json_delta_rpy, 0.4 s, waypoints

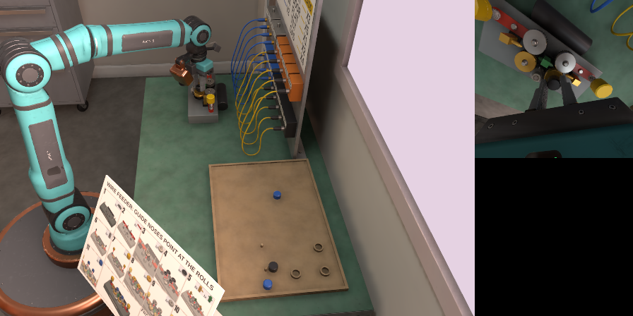R 644 111 100, 1 0 -100, 41 -91 0, 25. Base. Camera 192 -1101 1018, 32 63 -71, 90 -44 2

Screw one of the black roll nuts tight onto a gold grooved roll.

{"arm": {"position": {"x": -0.5, "y": -0.9, "z": 0.6}, "rotation": {"roll": 0.0, "pitch": 0.1, "yaw": -0.3}, "grip": 0.36}, "base": {"forward": 0.2, "left": 0.4, "turn_left": 0.0}}
